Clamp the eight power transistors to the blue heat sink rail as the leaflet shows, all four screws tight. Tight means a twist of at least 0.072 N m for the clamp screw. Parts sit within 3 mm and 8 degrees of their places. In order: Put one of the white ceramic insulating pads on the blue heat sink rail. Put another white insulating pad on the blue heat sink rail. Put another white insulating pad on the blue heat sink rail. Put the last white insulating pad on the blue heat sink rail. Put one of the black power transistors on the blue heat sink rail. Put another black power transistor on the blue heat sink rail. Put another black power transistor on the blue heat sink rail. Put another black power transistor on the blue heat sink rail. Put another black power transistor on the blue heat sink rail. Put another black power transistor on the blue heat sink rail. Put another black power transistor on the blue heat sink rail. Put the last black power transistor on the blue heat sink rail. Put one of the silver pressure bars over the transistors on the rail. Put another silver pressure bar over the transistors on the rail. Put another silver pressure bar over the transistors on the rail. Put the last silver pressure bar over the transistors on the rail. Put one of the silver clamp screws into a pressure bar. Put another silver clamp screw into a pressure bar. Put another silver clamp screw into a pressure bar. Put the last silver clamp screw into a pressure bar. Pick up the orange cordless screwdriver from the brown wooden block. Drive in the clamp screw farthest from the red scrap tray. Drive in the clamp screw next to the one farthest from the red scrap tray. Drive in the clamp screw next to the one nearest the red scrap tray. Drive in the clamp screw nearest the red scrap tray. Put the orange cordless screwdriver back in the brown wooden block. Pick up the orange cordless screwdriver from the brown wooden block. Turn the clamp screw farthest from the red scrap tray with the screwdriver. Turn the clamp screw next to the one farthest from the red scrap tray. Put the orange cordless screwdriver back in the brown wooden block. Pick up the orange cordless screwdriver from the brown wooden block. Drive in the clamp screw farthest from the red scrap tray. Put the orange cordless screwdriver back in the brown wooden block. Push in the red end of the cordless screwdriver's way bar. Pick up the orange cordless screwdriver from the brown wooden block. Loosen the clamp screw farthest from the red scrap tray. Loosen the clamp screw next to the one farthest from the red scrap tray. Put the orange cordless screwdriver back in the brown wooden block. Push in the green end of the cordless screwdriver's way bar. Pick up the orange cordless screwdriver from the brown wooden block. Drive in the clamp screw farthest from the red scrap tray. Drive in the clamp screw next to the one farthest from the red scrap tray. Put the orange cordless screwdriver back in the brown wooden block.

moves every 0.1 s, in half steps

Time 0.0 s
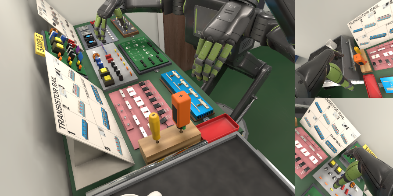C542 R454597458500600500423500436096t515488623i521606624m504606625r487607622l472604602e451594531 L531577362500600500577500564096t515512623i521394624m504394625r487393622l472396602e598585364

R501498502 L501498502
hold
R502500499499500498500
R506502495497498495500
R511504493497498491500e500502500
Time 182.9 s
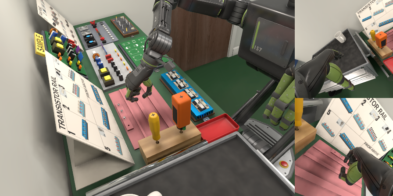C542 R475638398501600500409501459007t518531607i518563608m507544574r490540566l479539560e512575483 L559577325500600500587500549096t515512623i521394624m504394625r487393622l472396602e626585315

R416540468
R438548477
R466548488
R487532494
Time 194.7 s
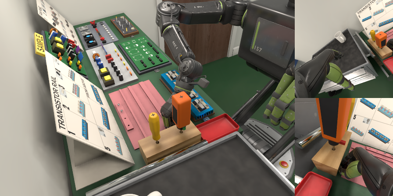C542 R510654372517591462409500459005t515532625i516562625m506543574r490540566l478539560e510590474 L559577325500600500587500549096t515512623i521394624m504394625r487393622l472396602e626585315

hold
R501500502t500506500i500495500
Rt500506499i501495500
Rt500501499i501495500
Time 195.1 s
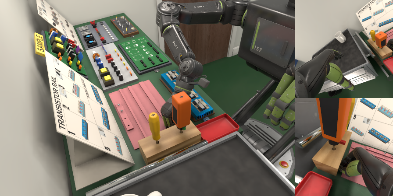C542 R511654373517591462409500459000t516538625i516556626m506543574r490540566l478539560e510590474 L559577325500600500587500549096t515512623i521394624m504394625r487393622l472396602e626585315

Ri501495500
Rt499504499i500497499
Rt500509497i501494497m500500497r500501498l501500498
Rt500510497r500500497
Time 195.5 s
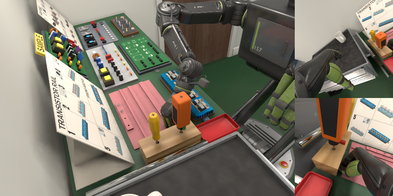C542 R511654373517591462409500459000t515538624i517554625m506543573r490540564l479539559e510590474 L559577325500600500587500549096t515512623i521394624m504394625r487393622l472396602e626585315

Rm500500497r500500497l501501497
R500500500m500500497r500500497
Rt501508498m500500497r500500497l500500498
Rm500500497r500500497l500500498
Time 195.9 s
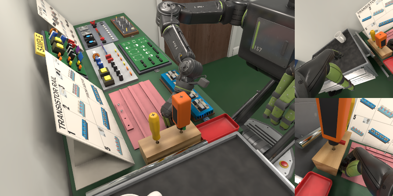C542 R510654373517591462409500459000t515539624i517554625m506543569r490540561l479540556e510590474 L559577325500600500587500549096t515512623i521394624m504394625r487393622l472396602e626585315

hold
Rm500500497r500501498l500501498
R500500500
R499496502
R499492504m500501498r500501499l500501499
